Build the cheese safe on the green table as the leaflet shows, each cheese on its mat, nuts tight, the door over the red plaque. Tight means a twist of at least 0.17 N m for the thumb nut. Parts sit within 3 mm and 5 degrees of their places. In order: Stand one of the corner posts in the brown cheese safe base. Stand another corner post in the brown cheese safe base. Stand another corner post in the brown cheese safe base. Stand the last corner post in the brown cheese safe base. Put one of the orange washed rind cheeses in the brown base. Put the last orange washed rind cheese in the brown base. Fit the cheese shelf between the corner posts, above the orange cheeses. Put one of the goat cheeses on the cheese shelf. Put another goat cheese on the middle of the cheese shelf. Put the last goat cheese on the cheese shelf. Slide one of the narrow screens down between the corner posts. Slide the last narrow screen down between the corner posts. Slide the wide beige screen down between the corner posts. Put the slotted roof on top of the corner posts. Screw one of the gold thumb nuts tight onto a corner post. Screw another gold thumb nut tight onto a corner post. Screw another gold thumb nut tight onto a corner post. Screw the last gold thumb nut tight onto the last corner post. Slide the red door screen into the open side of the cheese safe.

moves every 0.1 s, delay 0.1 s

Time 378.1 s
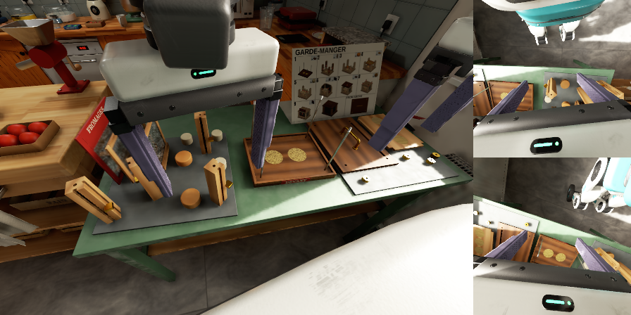C549 R578555311500600499406500465128e631514265 L492555289500600500407500464128e422493265 E479549

hold
B500500498
B500500494
B500500487
B500500480
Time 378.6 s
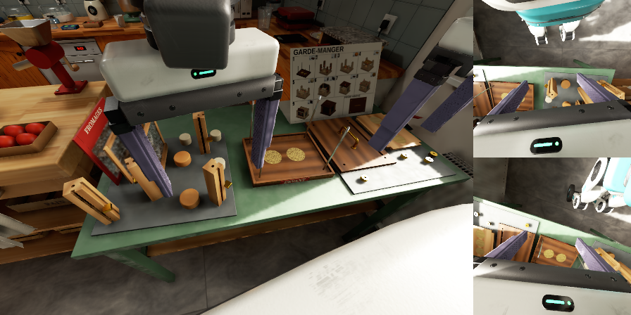C549 R578555311500600499406500465128e631514264 L492555289500600500407500464128e422493265 E479549

B500500474
B500500468
R501500499 B500500461
L501500500 B500500456
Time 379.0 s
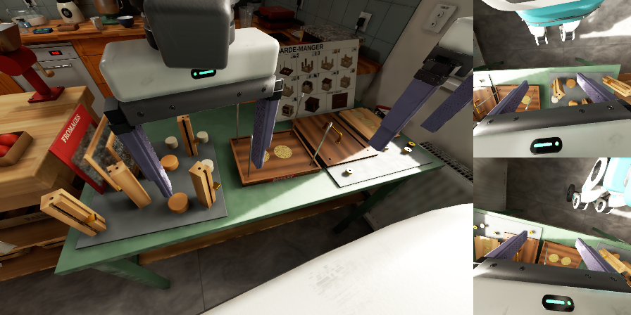C549 R578555311500600499406500465128e631514264 L492555289500600500407500464128e422493265 E479549

B500500451
B500500445
B500500440
B500500436
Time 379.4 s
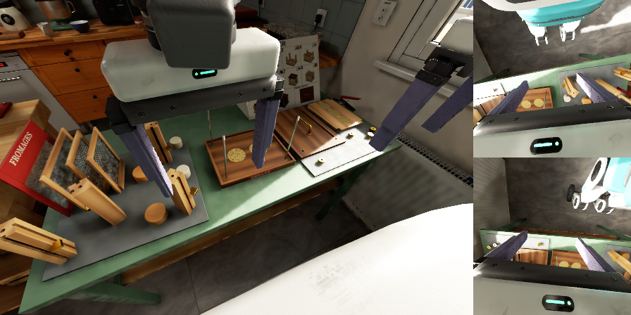C549 R578555311500600499406500465128e631515264 L493555289500600500407500464128e422493265 E479549

B500500432
B500500429
B500500425
B500500422
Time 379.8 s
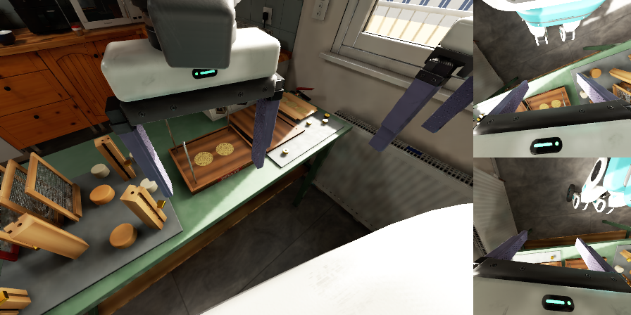C549 R578555311500600499406500465128e631515264 L493555289500600500407500464128e422493265 E479549

R501500500 B500500420
B500500419
B500500418
B500500417
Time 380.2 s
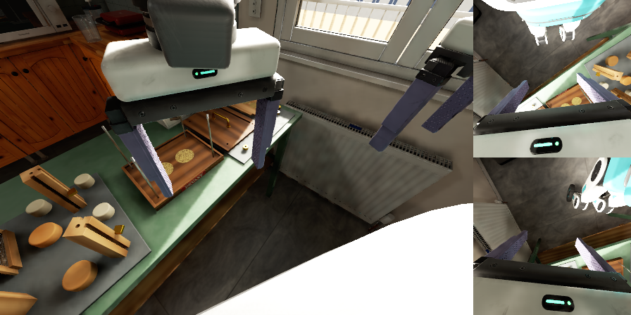C549 R578555311500600499406500465128e631515264 L493555289499600500407499464128e422493265 E479549

R500500499 B500500416
B500500417
B500500418
B500500419
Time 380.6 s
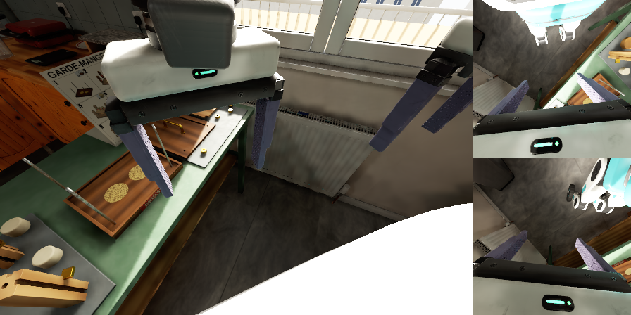C549 R578555311500600499406500465128e631515264 L493555289499600500407499464128e422493265 E479549

B500500421
B500500423
B500500426
B500500430
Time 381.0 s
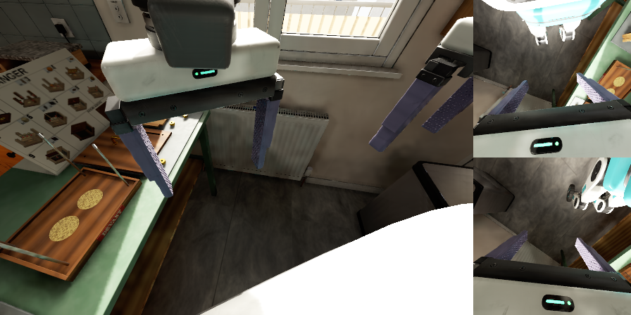C549 R578555311500600499406500465128e631515264 L493555289499600500407499464128e422493265 E479549

B500500434
B500500437
B500500442
R500500500 B500500447
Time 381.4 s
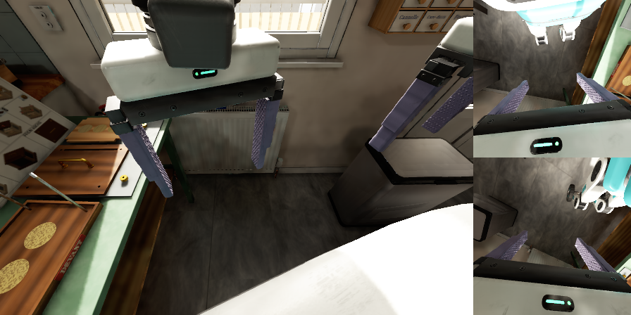C549 R578555311500600499406500465128e631515264 L493555289499600500407499464128e422493265 E479549

B500500452
B500500458
B500500464
R499500501 B500500470
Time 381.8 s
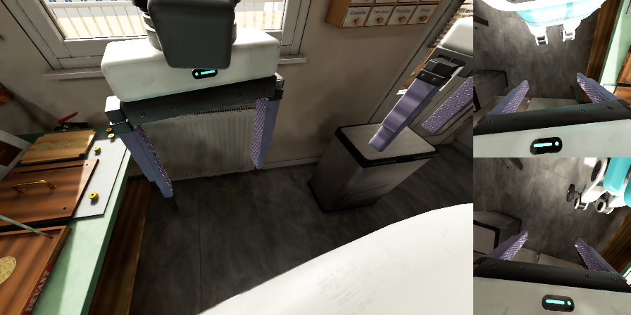C549 R578555311500600499406500465128e631515264 L493555289499600500407499464128e422493265 E479549

B500500476
B500500482
L499500500 B500500489
B501500495
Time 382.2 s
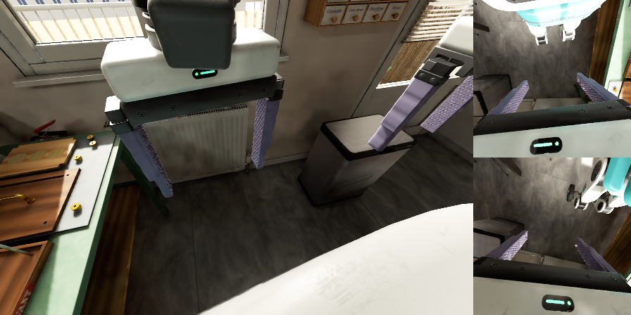C549 R578555311500600499406500465128e631514264 L493555289499600500407500464128e422493265 E479549

B507500499
B519500500
B533500500
B546500500
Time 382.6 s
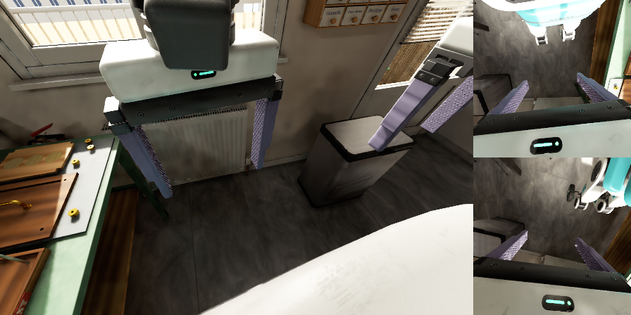C549 R578554311500600500406500465128e631515265 L492555289499600501407500464128e422493266 E479548

B554500500
B558500500
B558500500
B554500500
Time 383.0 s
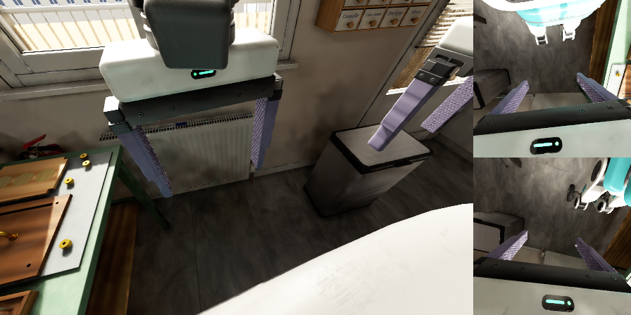C549 R578555311500600499406500465128e631514264 L492555289500600500407500464128e422493265 E479549

B546500500
B535500500
B522500500
hold
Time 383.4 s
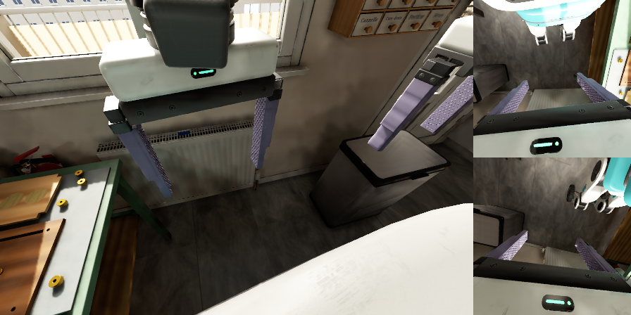C549 R578555311500600499406500465128e631514264 L492555289500600500407500464128e422493264 E479549

B501500504
B500500511
B503500519
B505500526
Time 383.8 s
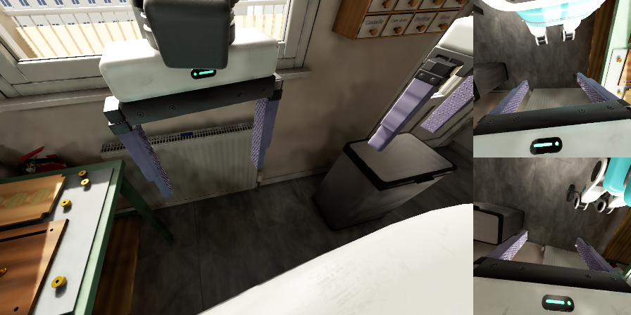C549 R578555311500600499406500465128e631514265 L492555289500600500407500464128e422493265 E479549

R499500501 B507500533
B508500539
L499500500 B508500546
R499500501 B509501552
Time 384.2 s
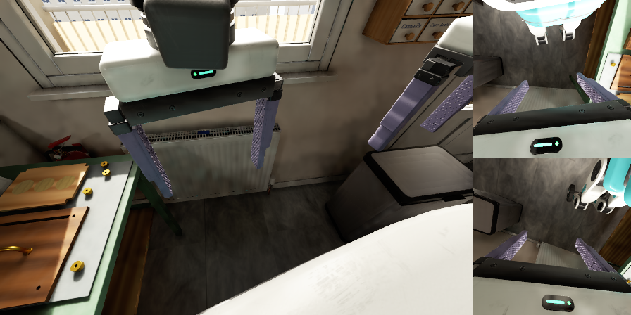C549 R578555311500600499406500465128e631514265 L492555289500600500407500464128e422493265 E479549

B510501558
B511501563
B512500567
B513500571
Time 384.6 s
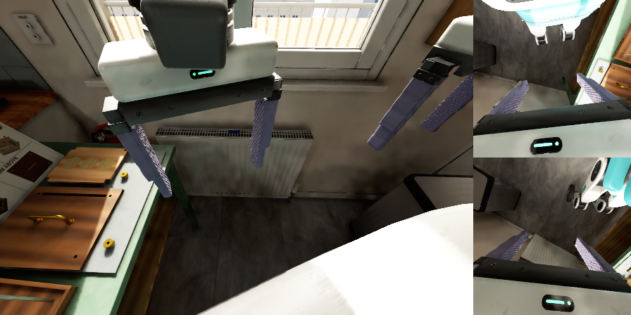C549 R578555311500600499406500465128e631514265 L492555289500600500407500464128e422493265 E479549

R499500500 B513501575
L499500500 B513502578
B514501580
B514501581
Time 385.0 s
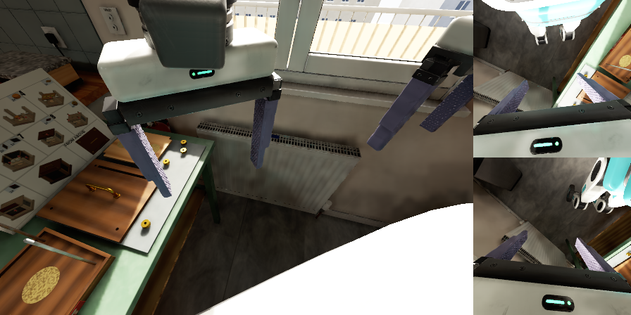C549 R578554311501600499406500465128e631514265 L492555289500600500407500464128e422493265 E479549

B514501582
B514501583
B514501583
B514501581
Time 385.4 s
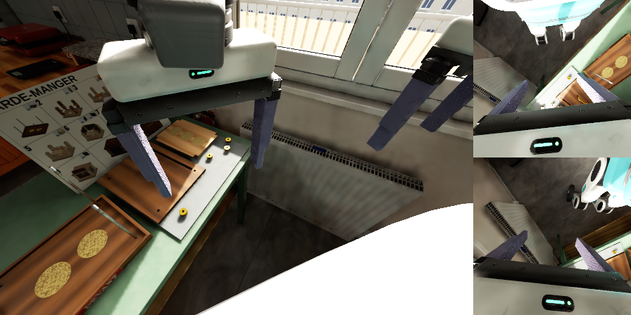C549 R578555311500600499406500465128e631514265 L492555289500600500407500464128e421493265 E479549

B514501579
B514501577
B513501574
B512501570
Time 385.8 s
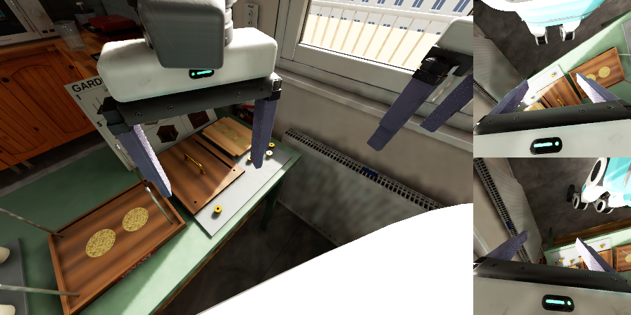C549 R578555311500600499406500465128e631514265 L492555289500600500407500464128e421493265 E479549

B511501566
B510500561
B510500556
R501500500 B509500550
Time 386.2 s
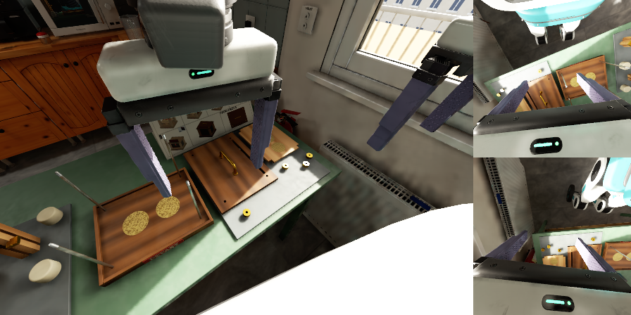C549 R578555311501600499406500465128e631514265 L492555289500600500407500464128e421493265 E479549

B508501544
B506501537
B505500530
L501500500 B504500523
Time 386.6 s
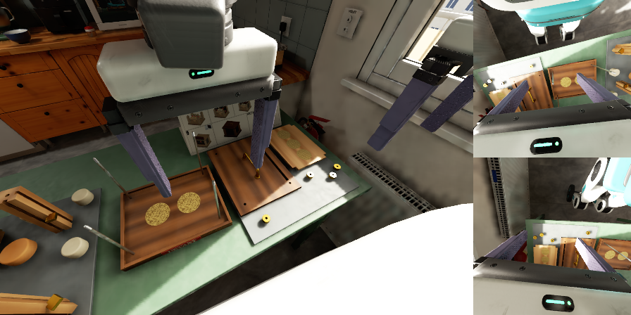C549 R578554311501600499406500465128e631514265 L492555289500600500407500464128e422493265 E479549

B503500517
R501500499 L501500500 B502500509
hold
hold
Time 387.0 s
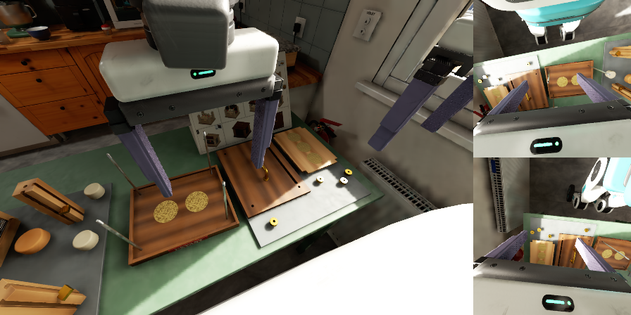C549 R578555311500600499406500465128e631514264 L492555289500600500407500464128e422493265 E479549

hold
hold
E501500
E517503
E545507
